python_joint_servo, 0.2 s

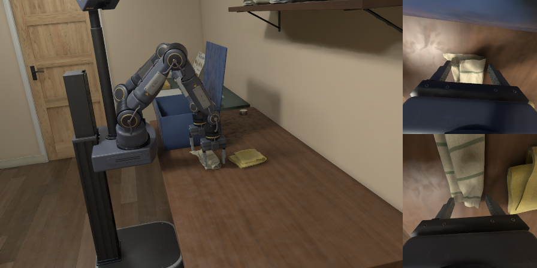R joints 4 40 -13 112 -27 26 -80, 415 -283 28, 0 0 -100, 100 1 0, 75. L joints -39 62 -6 96 -19 35 142, 404 -66 29, 0 0 -100, 100 0 0, 88. Torso joints 546. Base. Camera 72 -1767 711, 18 93 -33, 97 -22 -8
right.servo_j([0.076, 0.703, -0.221, 1.953, -0.463, 0.451, -1.403])
right.gripper.move(0.075)
left.servo_j([-0.689, 1.090, -0.113, 1.676, -0.327, 0.610, 2.483])
left.gripper.move(0.088)
torso.move(0.546)
base.move(0.000, 0.000, 0.000)

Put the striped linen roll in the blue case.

right.servo_j([0.083, 0.726, -0.223, 1.948, -0.466, 0.433, -1.402])
right.gripper.move(0.072)
left.servo_j([-0.687, 1.109, -0.117, 1.672, -0.328, 0.593, 2.484])
